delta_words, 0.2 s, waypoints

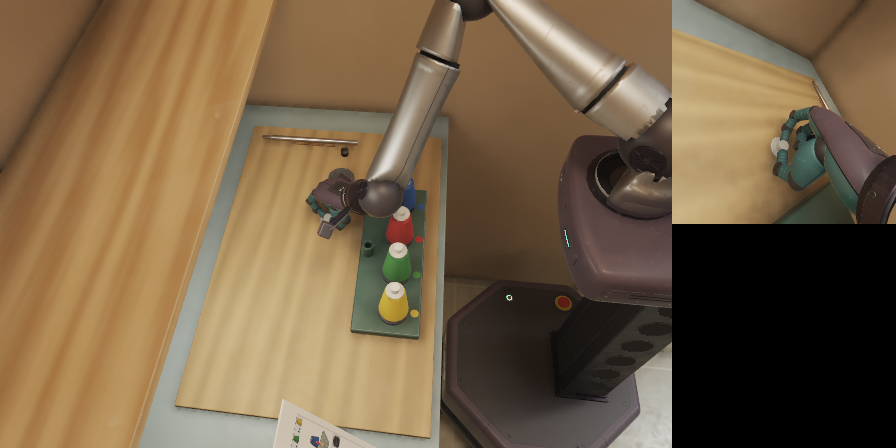R -61 948 641, -6 100 7, -67 -9 74, 3, tips 18 33 106, 23 59 107, 7 44 69, -10 40 62, -21 40 56. Base. Camera 1758, -4 83 55, 100 5 0

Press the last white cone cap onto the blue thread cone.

R up 4 tipaway 0 close 3t501515493i498486493m500500496r500500497l501501498 B500500500
